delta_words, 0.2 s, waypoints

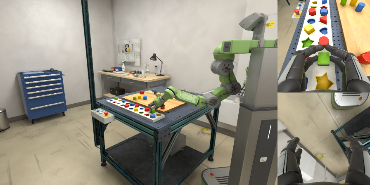R 1101 434 1553, 0 100 0, -99 0 -11, 126, tips 18 -74 147, 18 74 147, -18 74 147, -18 -74 147. L 102 460 1241, -50 66 56, 75 0 67, 2, tips 18 11 143, 18 -8 141, -18 -21 146, -18 23 146. Base. Camera 523, 0 25 97, 100 1 0

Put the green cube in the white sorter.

R right 0 tipaway 0 L down 6 open 20t500511504i500488505m500501500r500497500 B500500500
